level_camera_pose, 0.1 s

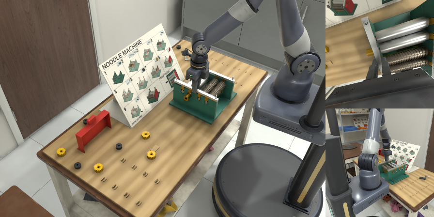R 151 898 1072, -1 100 0, 58 0 82, 14. Base. Camera 1791, 1 69 73, 100 -1 0
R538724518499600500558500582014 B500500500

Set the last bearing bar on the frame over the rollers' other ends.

R538724518501600502558498582001
